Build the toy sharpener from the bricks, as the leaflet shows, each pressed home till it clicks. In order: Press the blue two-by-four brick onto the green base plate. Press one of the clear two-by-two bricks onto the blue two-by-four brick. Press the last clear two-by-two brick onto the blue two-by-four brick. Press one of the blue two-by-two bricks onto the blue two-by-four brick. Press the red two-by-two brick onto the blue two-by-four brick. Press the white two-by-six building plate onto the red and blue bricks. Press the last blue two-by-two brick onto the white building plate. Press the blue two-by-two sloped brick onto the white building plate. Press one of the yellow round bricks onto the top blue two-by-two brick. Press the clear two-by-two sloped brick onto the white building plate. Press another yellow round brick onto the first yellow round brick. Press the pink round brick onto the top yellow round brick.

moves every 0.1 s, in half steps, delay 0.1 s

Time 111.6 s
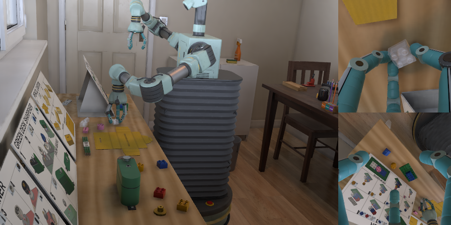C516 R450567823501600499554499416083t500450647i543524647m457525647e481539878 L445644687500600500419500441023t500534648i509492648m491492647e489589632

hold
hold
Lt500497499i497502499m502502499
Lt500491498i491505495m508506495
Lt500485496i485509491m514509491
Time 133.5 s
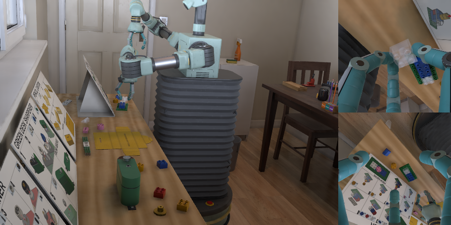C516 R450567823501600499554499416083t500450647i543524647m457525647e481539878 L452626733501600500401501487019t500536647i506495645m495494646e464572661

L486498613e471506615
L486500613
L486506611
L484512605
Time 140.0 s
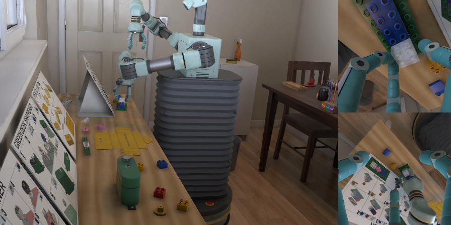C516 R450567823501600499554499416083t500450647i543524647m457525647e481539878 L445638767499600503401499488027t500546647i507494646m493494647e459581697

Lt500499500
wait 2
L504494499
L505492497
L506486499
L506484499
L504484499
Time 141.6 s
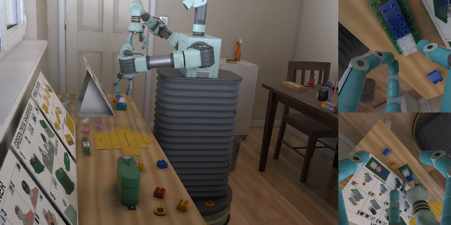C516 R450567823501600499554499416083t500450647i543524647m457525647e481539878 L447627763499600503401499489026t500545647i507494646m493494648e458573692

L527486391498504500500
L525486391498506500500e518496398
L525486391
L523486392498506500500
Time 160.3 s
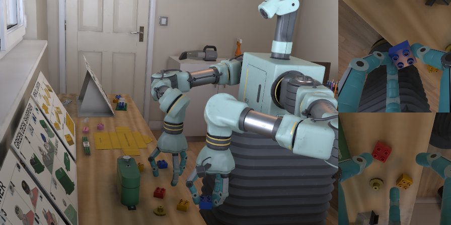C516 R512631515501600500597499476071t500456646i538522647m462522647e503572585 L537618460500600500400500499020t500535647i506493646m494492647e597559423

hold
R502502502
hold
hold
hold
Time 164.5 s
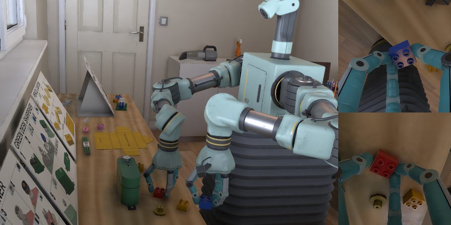C516 R509644514500600500597500475026t500456647i508505647m492505647e505580584 L537618460500600500400500499020t500535647i507493646m495492648e597559423

hold
hold
Rt500510500
hold
Rt500509500
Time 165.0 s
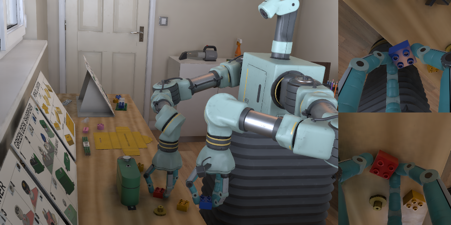C516 R509644514500600500597500475025t500458647i508505647m492505647e505580584 L537618460500600500400500499020t500535647i507493646m495492648e597559423

Rt500511499i501499500m500498499
Rt500513498i501497499m499496498
Rt500514497i501495499m499495498
Rt500515496i501493499m499492498
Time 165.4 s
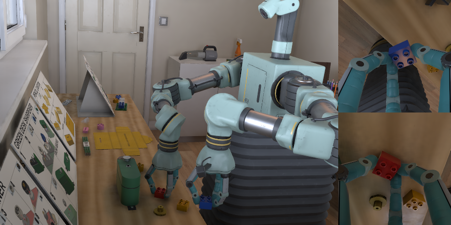C516 R509644514500600500597500475023t500464647i508507647m491508647e505580584 L537618460500600500400500499020t500535647i507493646m495492648e597559423

Ri501491499m500491498
Ri500491498m502490497
hold
hold
Rt500502499i500498500m503496500
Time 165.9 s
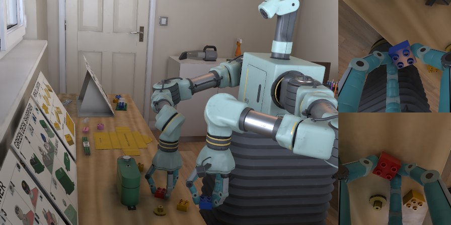C516 R509644514500600500597500475022t500465648i508507647m491507647e505580584 L537618460500600500400500499020t500535647i507493646m495492648e597559423

hold
Rm504495500
Rt500505499i497496498m503496498
R501496504t500511497i491493494m509492493
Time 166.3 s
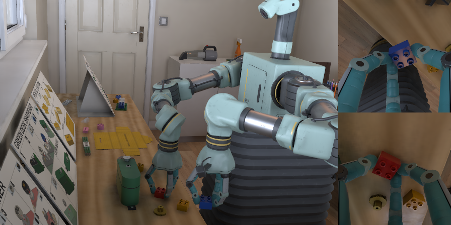C516 R509644514500600500597500475023t500463647i509507647m493507648e505580584 L537618460500600500400500499020t500535647i507493646m495492648e597559423

R501494504t500516495i485490490m514489489
R501490504t500518495i485490490m515489489
R502486502t500518495m513489490
R502486502t500517495i486490490
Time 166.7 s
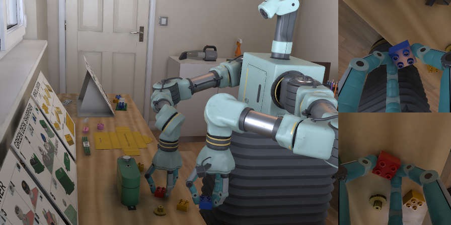C516 R509644514500600500597500475019t500464647i506505646m494506646e505580584 L537618460500600500400500499020t500535647i507493646m495492648e597559423

R502488502m513488490
hold
hold
hold
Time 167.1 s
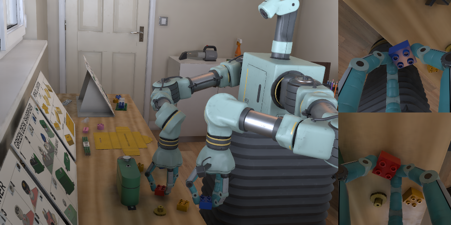C516 R509642514500600500597500475019t500464647i506505646m494506646e504579584 L537618460500600500400500499020t500535647i507493646m495492648e597559423

R504486503
R507472505
R510454510 Li491510494m508512493
R513442519
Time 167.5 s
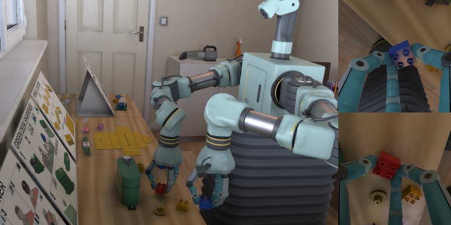C516 R509640514500600500597500475019t500464647i506505645m494506646e504578584 L537618460500600500400500499020t500535647i507493646m495492648e597559423

R509436536
R505438558500498500500
R498450581
R495462599500496500500m512487490
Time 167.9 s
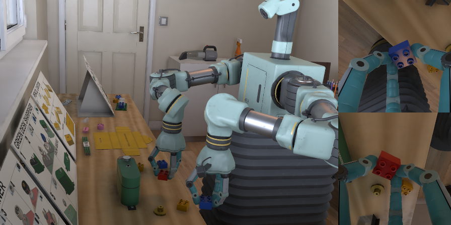C516 R510630521500600500597500475019t500464647i506505645m494506646e501572589 L537618460500600500400500499020t500535647i507493646m495492648e597559423

R493470611
R491470617
R493468619500498500500
R495468621500496500500
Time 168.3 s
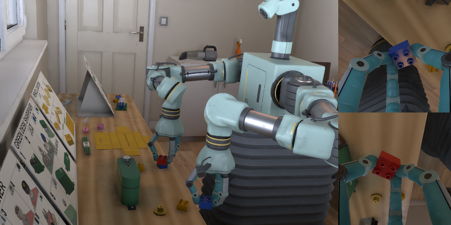C516 R508625539500600500597500477019t500464647i505505645m494506646e496568606 L537617460500600500400500499020t500535647i507493646m495492648e597559423

R493470617
R494474615502496498500
R492476613e507488609
R490474612
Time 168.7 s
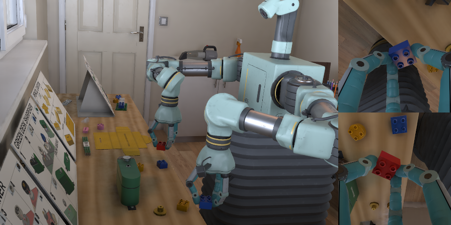C516 R507620558500600500598500479019t500464647i505505645m494506646e495565625 L537617460500600500400500499020t500535647i507493646m495492648e597559423

R490474604500498500500
R491476590500496500500
R494482572
R496486554
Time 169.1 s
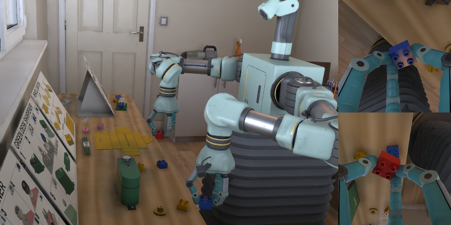C516 R505616575500600500598500480019t500464647i505505645m494506646e497562643 L537617460500600500400500499020t500535647i507493646m495492648e597559423

R497490534
hold
Rm511487491
hold
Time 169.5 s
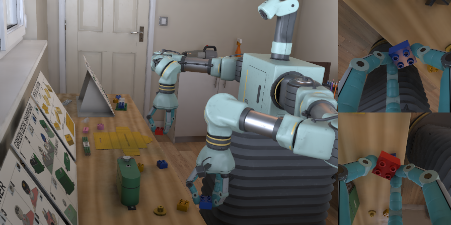C516 R504615580500600500598500481019t500464647i505505645m494506646e499561650 L537618460500600500400500499020t500535647i507493646m495492648e597559423

hold
B500499500
B500496500
B501491500
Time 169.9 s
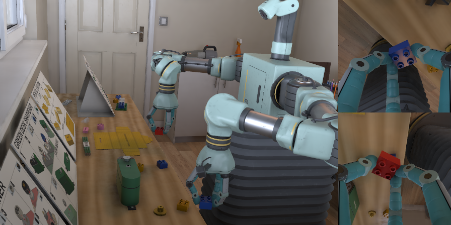C516 R504615580500600500598500481019t500464647i505505645m494506646e499561650 L537618460500600500400500499020t500535647i507493646m495492648e597559423

B502485500
B502480500
B502476500
B502472500
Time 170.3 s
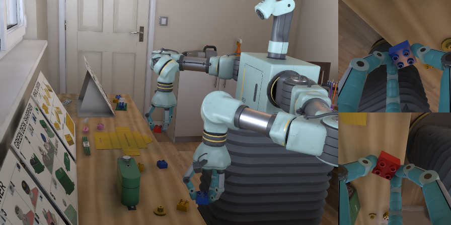C516 R502615587500600500598500481019t500464647i505505645m494506646e498561656 L535618467500600500400500499020t500535647i507493646m495492648e595559429

B503467501
B503462501
B504458500
B504454500
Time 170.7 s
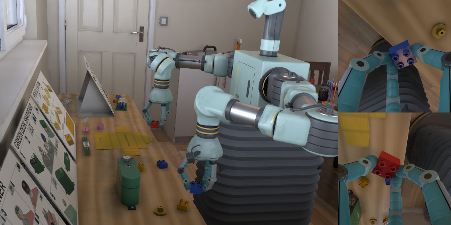C516 R498615601500600500598500481019t500464647i505505645m494506646e494561669 L532618481500600500400500498020t500535647i507493646m495492648e592559442

B505450500
B505446500
B505443500
B505440501
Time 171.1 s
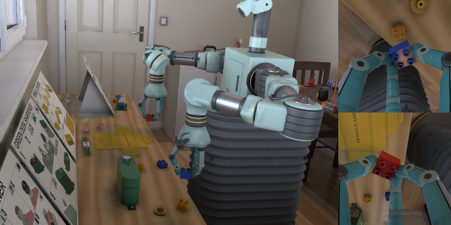C516 R492615623500600500598500481019t500464647i505505645m494506646e488561690 L525618502500600500400500499020t500535647i507493646m495492648e586559462

B505437501
Rm511486491 B506434500
B506432500
B506430500
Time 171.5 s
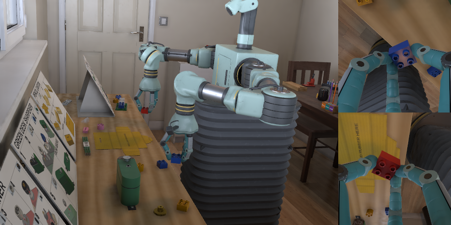C516 R485615649500600500598500481019t500464647i505505645m494506647e480561715 L518617529500600500400500498020t500535647i507493646m495492648e579559488

B507428501
B507427501
B507426500
B506425500
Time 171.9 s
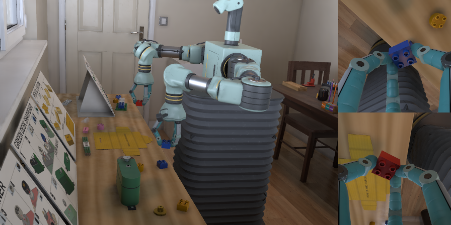C516 R476615679500600500598500481019t500464647i505505645m494506647e471561745 L510618559500600500400500498020t500535647i507493646m495492648e571559518

R502498502 B507425500
B507425501
B507425501
B506425500
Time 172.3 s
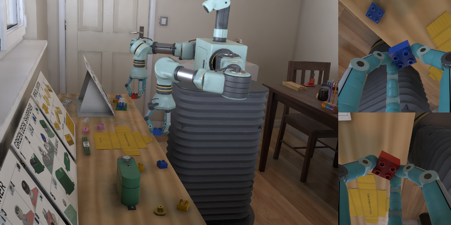C516 R467615710500600500598500482019t500464647i505505645m494506647e462561776 L501617590500600500400500498020t500535647i507493646m495492648e562559549

B506426500
B506427500
B507429501
B507431501
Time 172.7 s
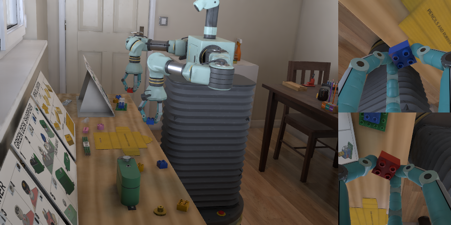C516 R458615741500600500598500482019t500464647i505505645m494506647e454561807 L492617621500600500400500498020t500535647i507493646m495492648e553559580

B506433500
B505435500
B505438501
B505441501
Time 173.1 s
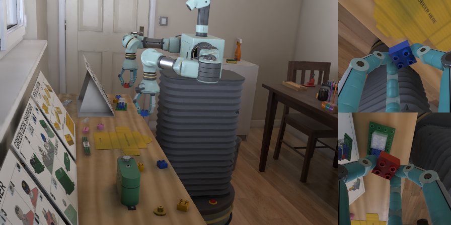C516 R450615768500600500598500482019t500464647i505505645m494506647e445561835 L484617648500600500400500498020t500535647i507493646m495492648e545559608

B505444500
B505448500
Rm510486491 B505452500
B504456500
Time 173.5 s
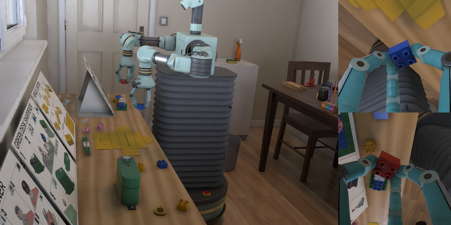C516 R443615791500600500598500482019t500464647i505505645m494506647e438561858 L478617671500600500400500498020t500535647i507493646m495492648e539559632

B503459500
B503464500
B503468500
B503473500
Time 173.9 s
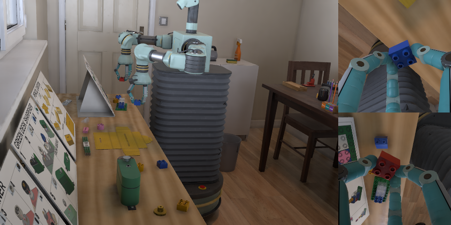C516 R439615807500600500598500482018t500463647i505505645m493505647e433561875 L473617687500600500400500498020t500535647i507493646m495492648e534559649

B502478501
B501483501
B501487500
B501492500
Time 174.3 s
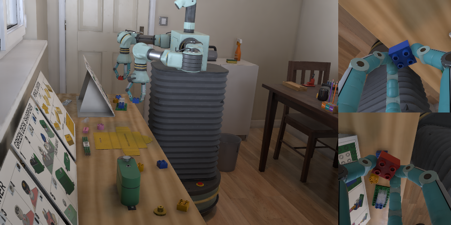C516 R436615816500600500598500482018t500463647i505505645m493505647e430561885 L470617696500600500400500498020t500535647i507493646m495492648e531559659

hold
hold
hold
hold
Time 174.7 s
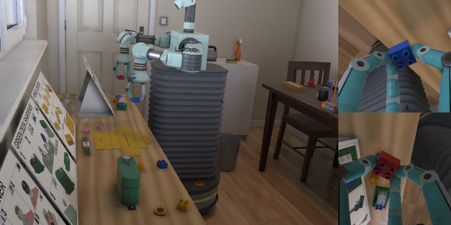C516 R436615817500600500598500482018t500463647i505505645m493505647e430561887 L470618697500600500400500498020t500535647i507493646m495492648e530559661

hold
L501496506
L497498514
L493500525
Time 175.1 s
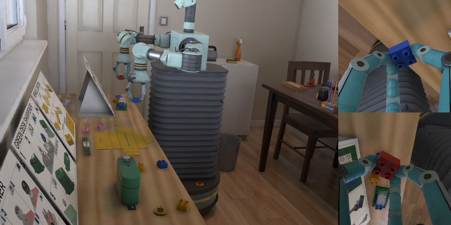C516 R436615817500600500598500482018t500463647i505505645m493505647e430561887 L470617697500600500400500497020t500535647i507493646m495492648e530559660

L486502542500498500500
L476502559
L471504578
L466504591500496498500
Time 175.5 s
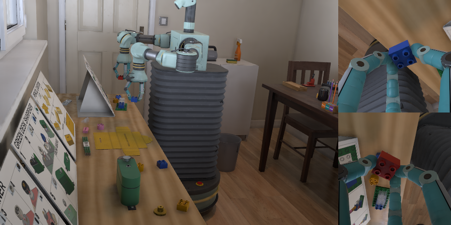C516 R436615817500600500598500482018t500463647i505505645m493505647e430561887 L467618704500600500400500497020t500535647i507493646m495492648e525560661

L464508599
L460508598500496498500
L462508599500496500500
L463506597500496500500
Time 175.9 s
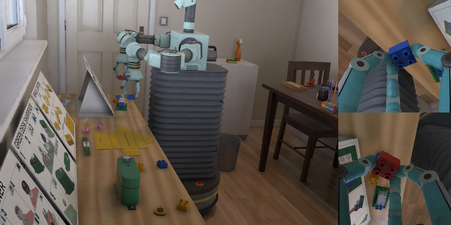C516 R436615817500600500598500482018t500463647i505505645m493505647e430561886 L460620719501600500400501495020t500535647i507493646m495492648e508563665

L465504597500496500500
L463502597
L463502597500496500500
Rt501518494m510487492 L465506597
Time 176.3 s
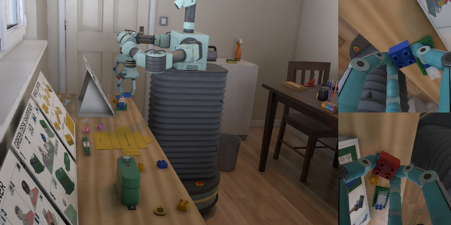C516 R436615817500600500598500482018t500463647i505505645m493505647e430561886 L454621735502600500400502493020t500535647i507493646m495492648e490566674

L467514597500498500500
L469524596500498500500
L473530584
L478532569
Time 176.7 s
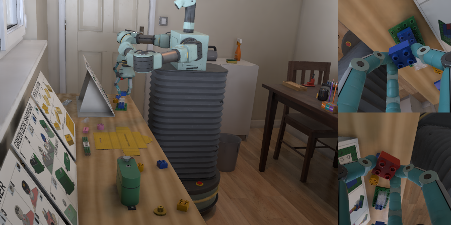C516 R436615817500600500598500482019t500464647i505505645m493505647e430561886 L448624751502600499400502491020t500535647i507493646m495492648e475569686

L484528552
L490524541
L495514526
L499506514500500500500
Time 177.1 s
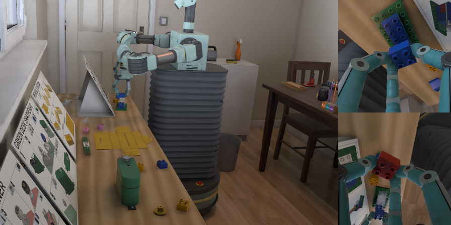C516 R436615817500600500598500482019t500464647i505505645m493505647e430561886 L445629760502600499400502491020t500535647i507493646m495492648e468573694

hold
L502498500
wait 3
L503498496
L503500493500498500500
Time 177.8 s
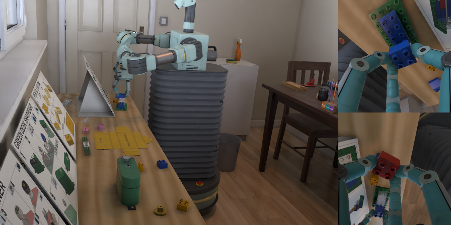C516 R436615817500600500598500482019t500464647i505505645m493505647e430561887 L444630761502600499400502491020t500535647i507493646m495492648e467574696

L502502488
L503504486500496500500
L503508486
L504512491
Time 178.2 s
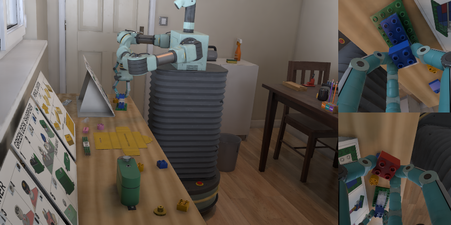C516 R436615817500600500598500482019t500464647i505505645m493505647e430561887 L445630760502600499401502490020t500535647i507493646m495492648e468574695

L505516495500498498500
L504518499
L502518500
L502516502
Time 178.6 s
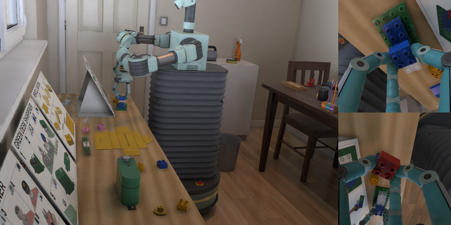C516 R436615817500600500598500482019t500464647i505505645m493505647e430561887 L445633758503600500401503488020t500535647i507493646m495492648e469576694

L502512502
L502508502
L502504502
hold
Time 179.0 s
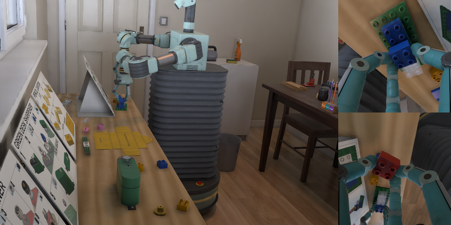C516 R436615817500600500598500482019t500464647i505505645m493505647e430561887 L445636759503600500401503488020t500535647i507493646m495492648e470577694

hold
L502498500
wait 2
L502498500502502502500
L502500502
hold
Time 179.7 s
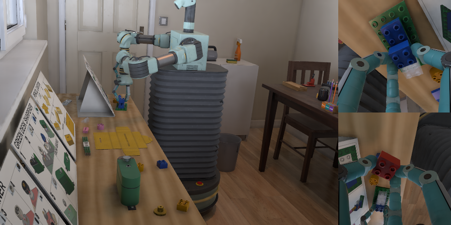C516 R436615817500600500598500482019t500464647i505505645m493505647e430561887 L445636759503600500401503488020t500535647i507493646m495492648e470578694

L502502502
L502502502
L502504502
hold
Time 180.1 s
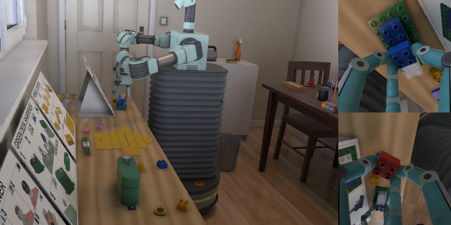C516 R436615817500600500598500482019t500464647i505505645m493505647e430561887 L445637759502600500401502489020t500535647i507493646m495492648e470578694

Rt501518494m510488492
hold
hold
L500504500t500476490i485513488m516516487
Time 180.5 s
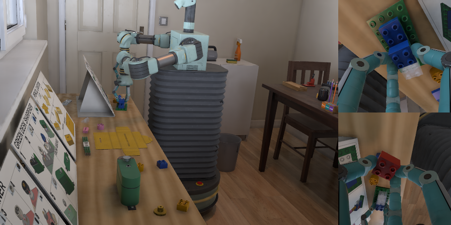C516 R436615817500600500598500482019t500464647i504505645m493506647e430561886 L445637759502600500401502489020t500535646i507493646m495492648e470579694

L500506500t500473489i482515486m518517485
L502510498
L502512498t500475489m518518484
L502514498t500475490
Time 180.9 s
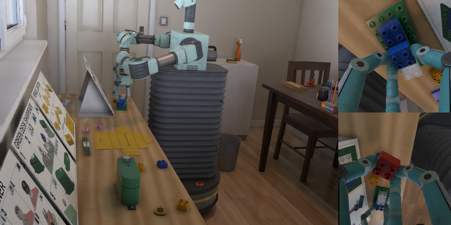C516 R436615817500600500598500482019t500464647i504505645m493506647e430561886 L445637759502600500401502489019t500533646i506492646m495492647e470579694

L502514498m518518485
L502514500
L502516500
hold
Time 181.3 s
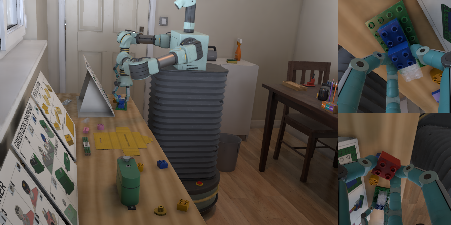C516 R436615817500600500598500482019t500464647i504505645m493506647e430561886 L445638759502600500401502489019t500533646i506492646m495492647e470579694

hold
Lt500478492i478517481m524519478
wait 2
L502508498
L502504498
L502502500
L502500500
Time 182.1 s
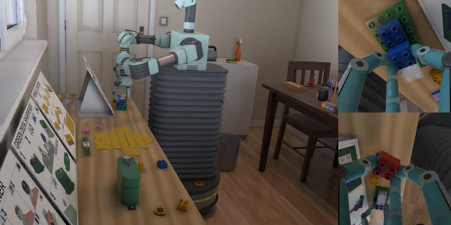C516 R436615817500600500598500482019t500464647i504505645m493506647e430561886 L445638759502600500401502489019t500534646i506493645m495492646e470579694

L502498498
L502496498
hold
hold
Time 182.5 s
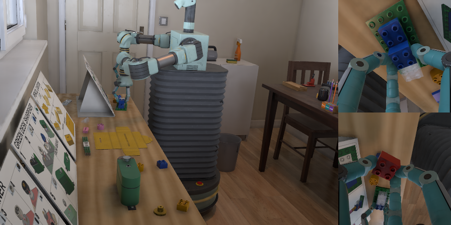C516 R436615817500600500598500482019t500464647i504505645m493506647e430561886 L445638759502600500401502489019t500534646i506493645m495493646e470579694

Rt501517495m511489492
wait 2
Rm516489489 L508498500
L512498500
L512500500
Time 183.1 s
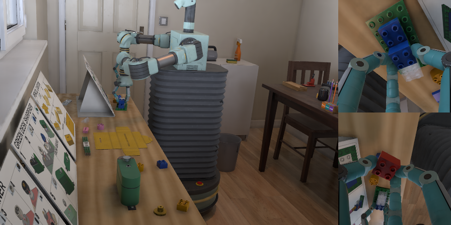C516 R436615817500600500598500482019t500464647i504505645m493506647e430561887 L445638759502600500401502489019t500534646i506493645m495493646e470579694

L506502499
hold
hold
Lt500497498m524518479
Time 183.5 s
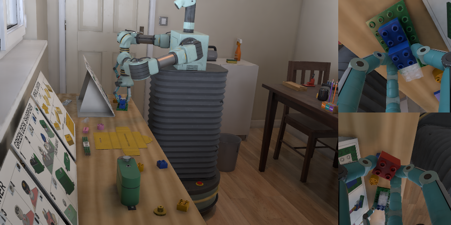C516 R436615817500600500598500482019t500464647i505505645m493506647e430561887 L446638759502600500401502489019t500534646i506493645m495493646e470579693

Lt500515500i486510490m515512489
L502502500t500516499
Lt500516499
Lt500507499
